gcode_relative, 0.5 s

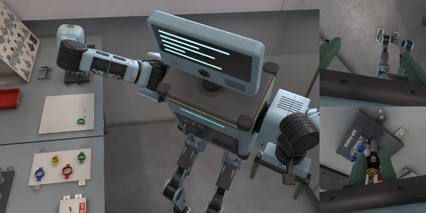R 42 -744 86, -7 -20 -98, 100 -1 -7, 24. L 319 292 244, 0 0 -100, 0 -100 0, 110. Base. Camera 909 260 951, -65 -38 -66, -53 85 3

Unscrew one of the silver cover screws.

T1 G91 G1 X3.0 Y-1.2 Z0.0 A0.1 B-8.7 C-41.5 S0.0
